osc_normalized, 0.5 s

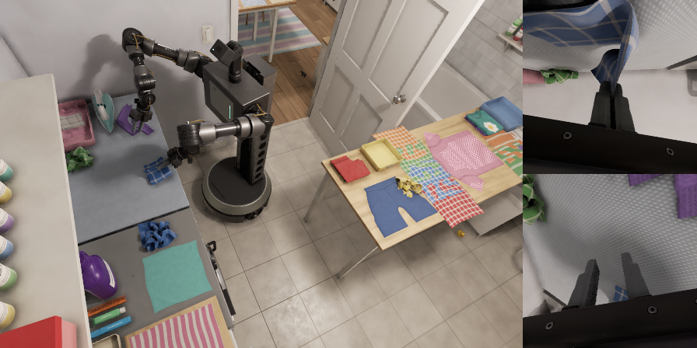R 539 -236 955, 52 8 -85, -84 -14 -53, 30. L 549 36 927, 84 -26 -47, 40 88 23, 2. Base. Camera 796 997 2238, -41 -39 -83, -78 62 9

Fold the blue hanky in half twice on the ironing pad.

[0.000, 0.000, 0.000, 0.000, 0.000, 0.000, 0.46, -0.046, -0.152, -0.044, 0.434, -0.058, -0.221, 0.93, 0.000, 0.000, 0.000]
